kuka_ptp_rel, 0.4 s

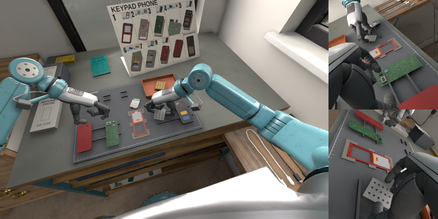R joints 39 34 -39 109 68 -70 -18, 443 -88 15, -8 15 -99, 42 90 11, 26, tips 16 18 107, 17 75 108, 6 43 74. L joints 56 29 -39 83 91 -99 -42, 449 147 55, -35 0 -94, -1 100 0, 29, tips 16 -17 107, 16 -77 107, 6 -43 74. Torso joints 295. Base. Camera 142 -20 480, 56 -16 -81, -28 -96 0

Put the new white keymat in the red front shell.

R: GRIP(19.2)
R: SET_thumb({thumb_x 1.0, thumb_y 5.1, thumb_z -0.1})
R: SET_index({index_x 0.0, index_y -5.2, index_z -0.1})
L: GRIP(28.7)
